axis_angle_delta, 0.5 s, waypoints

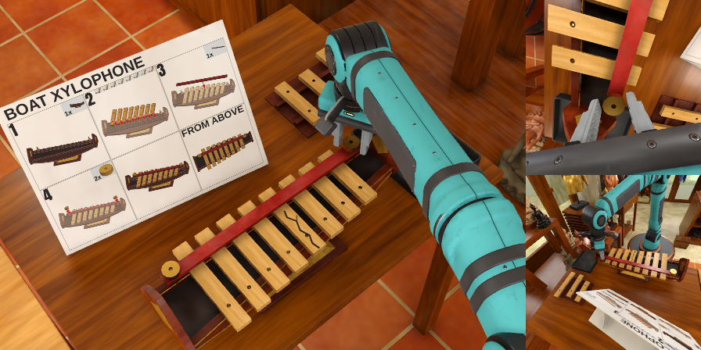R 767 -163 138, 0 0 -100, 80 59 -1, 38. Camera 160 292 1140, 52 -24 -82, -49 -87 -5

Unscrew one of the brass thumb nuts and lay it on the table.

position: 0.0 0.1 0.0; rotation: -0.02 -0.01 -1.00 19.4; gripper: 2.1
